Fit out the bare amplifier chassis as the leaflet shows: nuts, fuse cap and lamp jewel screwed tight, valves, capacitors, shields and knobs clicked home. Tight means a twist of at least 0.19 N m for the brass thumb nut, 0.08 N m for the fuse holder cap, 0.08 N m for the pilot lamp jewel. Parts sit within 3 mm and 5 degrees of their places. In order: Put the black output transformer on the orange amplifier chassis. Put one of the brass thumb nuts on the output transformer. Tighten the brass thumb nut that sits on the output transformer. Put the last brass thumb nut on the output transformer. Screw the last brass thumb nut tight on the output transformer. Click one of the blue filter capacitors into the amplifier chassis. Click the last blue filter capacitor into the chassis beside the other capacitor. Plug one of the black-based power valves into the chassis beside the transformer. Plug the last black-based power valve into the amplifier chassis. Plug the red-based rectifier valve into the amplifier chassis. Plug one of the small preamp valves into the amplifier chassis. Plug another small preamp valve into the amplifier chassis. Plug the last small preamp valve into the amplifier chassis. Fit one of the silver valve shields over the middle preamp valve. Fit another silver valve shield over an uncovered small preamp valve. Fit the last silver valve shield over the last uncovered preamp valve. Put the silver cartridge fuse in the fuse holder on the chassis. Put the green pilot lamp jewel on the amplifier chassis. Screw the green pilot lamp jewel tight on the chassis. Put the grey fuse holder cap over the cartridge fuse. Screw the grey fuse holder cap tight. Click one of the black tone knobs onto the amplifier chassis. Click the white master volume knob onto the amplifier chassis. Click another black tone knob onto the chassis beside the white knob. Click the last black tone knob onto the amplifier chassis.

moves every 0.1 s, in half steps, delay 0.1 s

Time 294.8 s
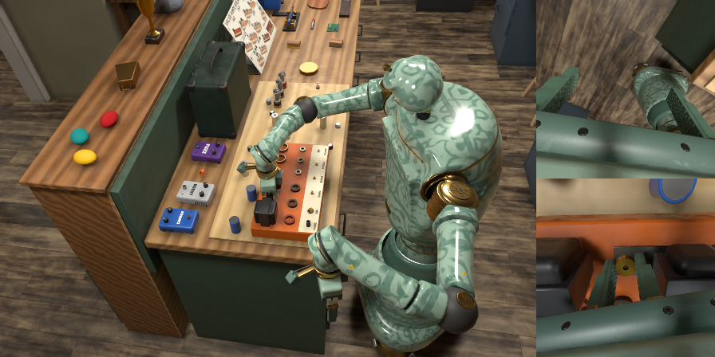C547 R481804503501600501509499600024e515758565 L518764387499600500491500600110e580732359

R500498498500622500500
R500498498500622500500
R500498498500624500500
R500500498500624500500
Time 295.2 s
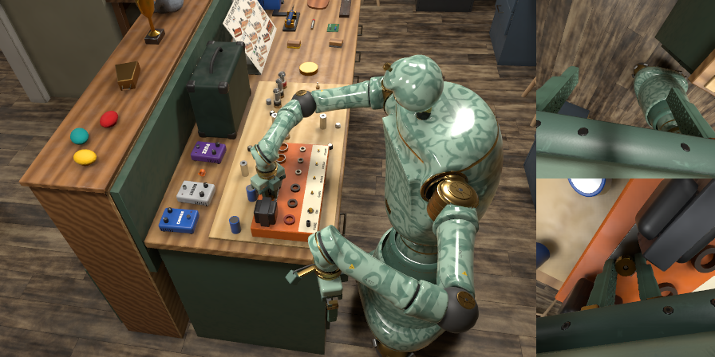C547 R481804502501600500583499555024e514753567 L518764387499600500491500600110e580732359

R500500498500622500500
R500500498500620500500
R500500498500624500500
R498500498500622500500
